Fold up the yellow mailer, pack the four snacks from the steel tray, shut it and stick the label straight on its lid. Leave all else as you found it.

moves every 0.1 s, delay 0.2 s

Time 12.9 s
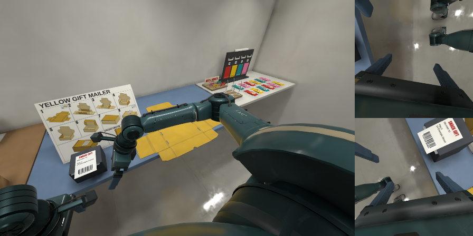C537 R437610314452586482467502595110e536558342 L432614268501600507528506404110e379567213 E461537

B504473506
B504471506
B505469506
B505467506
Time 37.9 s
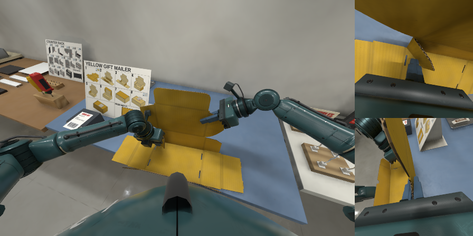C545 R522589339421559516523504597003e617566273 L480627334519595525595489472000e397573287 E500545

L511499509
hold
hold
hold
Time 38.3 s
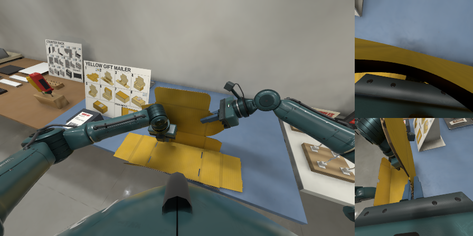C545 R522589339422560518525502597003e617566273 L488627339508597525597499474000e412573297 E500545

L489500483501501494500
L477498465500502489500
L471490460496501491500
L477480467491501497500e471486487
L487470480485501509500
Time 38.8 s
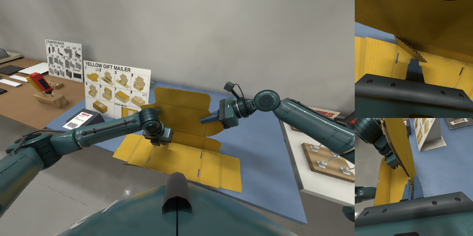C545 R522589339421559517524503597003e617566273 L483626332515596525596492473000e403574291 E500545

L491463488481500517500
L484466482478501517500
L471476472475501513500e500480509
L463487465477500506500e481480495
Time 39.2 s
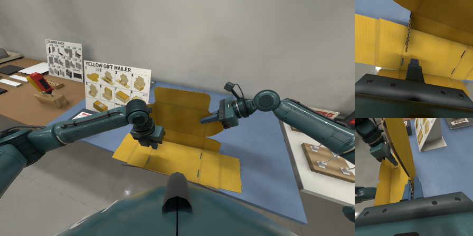C545 R521589339421559517524504597003e617567273 L476615322507600507596495474000e401567293 E500545

L461493461480499500500e466481482
L462499458486497492500e454487465
L466506460493496487500e449493451
L473521468502496486500e456502445
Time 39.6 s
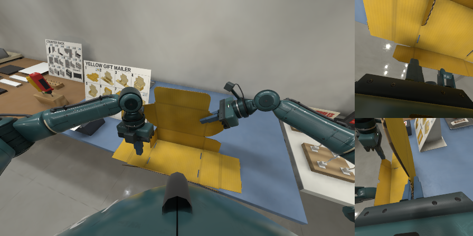C545 R522589339421559517524504597003e617566273 L462608308497597476597497474000e394559292 E500545

L482535480510497487500
L491547492518499490500
L498550502521500493500
L504534516514500496500
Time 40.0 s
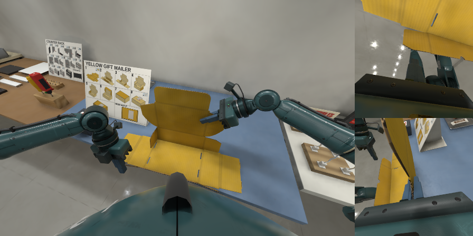C545 R522589339421559517524503597003e617566273 L451616295517596477595479479000e376558270 E500545

L507514530506500499500
L507504539502500504500
L504502540502500508500
L507501537503500512500
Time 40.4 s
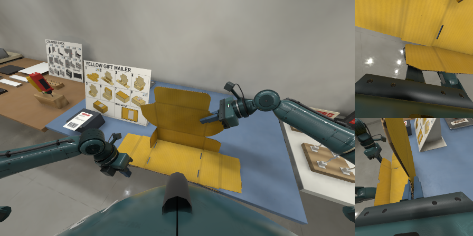C545 R522589339421559517524503597003e617566273 L452630301523597497594477474000e375562265 E500545

L512501534504500515500
L521500529503500513500
L528500524502500508500
L534500514501500504500e533505527
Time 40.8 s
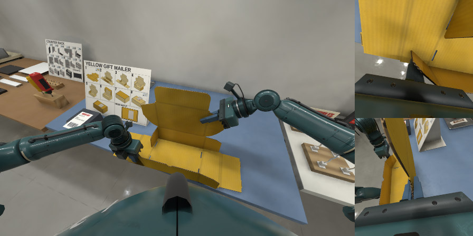C545 R522589339422559518525503597003e617566273 L455631317507600501596493473000e386567279 E500545

L536500504
L536499493
L533500483
L527501475
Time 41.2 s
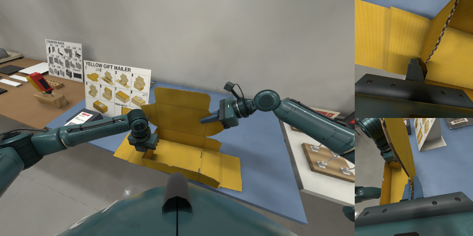C545 R522589339421559517524503597003e617566273 L468631323499600502596501473000e400570291 E500545

L520501472
L511500480
L504500495
L497500520500500500500
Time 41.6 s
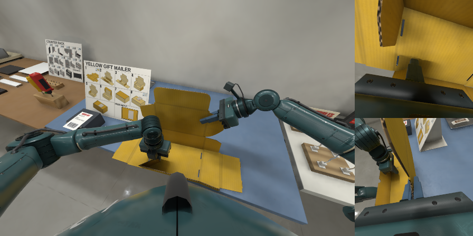C545 R522589338421559517523504597003e617566273 L480631314499600502596501474000e406574293 E500545

L493498540
L494488543502500499500
L497475535505500499514e500483509
L500462518509500498508e494480507
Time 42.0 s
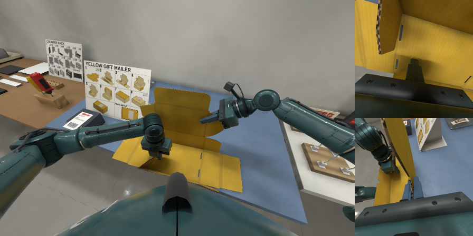C545 R522589339421559517524504597003e617566273 L480631321499600502596502473000e408573295 E500545

L500456504512500497524
L493462496519500496500
L485472494526500494533
L479482493529500493500
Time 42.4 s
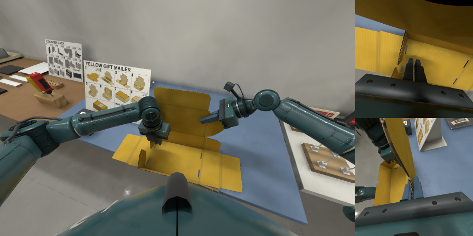C545 R522589339421559517524504597003e617566273 L479617329502599514596502473009e406565297 E500545

L479488493527500493500
L487494496516500496500
L496498498
L500500500501500500500
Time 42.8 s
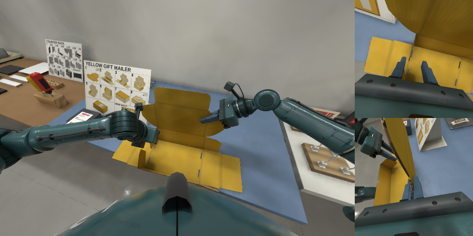C545 R522589339421559517524504597003e617566273 L472607327511585551597503475042e390564286 E500545

hold
hold
R499501495 L496520496499500500507
R497501489 L492540492499501500514
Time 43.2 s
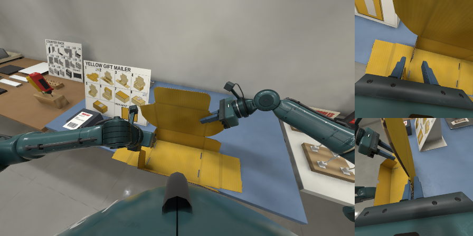C545 R522589339421559517524504597003e617566273 L470607326512582556597503475042e388564284 E500545

R496502486 L490548489e491514481
R497502486501499499500 L491544491500501500495e494511484
R498503486 L497530498500501500500e499508493
R498503487 L503517505500501500487
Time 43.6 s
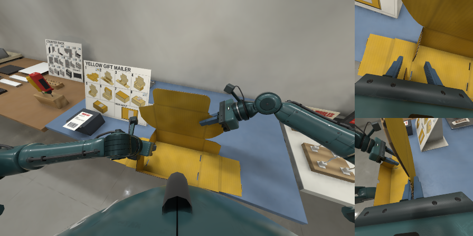C545 R521589335421559518524503597003e618566271 L468620324512583555596503474056e386569279 E500545

R498502492 L506508510
L506506511500500500486
L507505511
L507503510
